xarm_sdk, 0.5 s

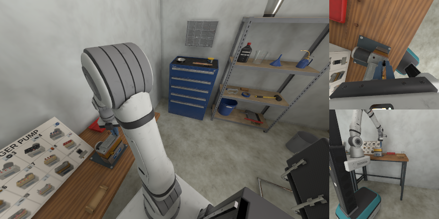R 461 -48 970, 1 1 -100, -69 -73 -2, 9. Base. Head -51 40. Camera -23 84 1496, 48 -59 -64, -77 -63 0
arm.set_servo_cartesian([461.2, -48.0, 970.2, -178.9, 0.1, -43.5])
arm.set_gripper_position(67)
base.move(0.0, 0.0, 0.0)
head.move(-50.8, 40.1)

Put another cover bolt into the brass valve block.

arm.set_servo_cartesian([460.4, -48.6, 956.8, -178.9, 0.1, -44.5])
arm.set_gripper_position(2)
base.move(-0.1, 0.1, 0.0)
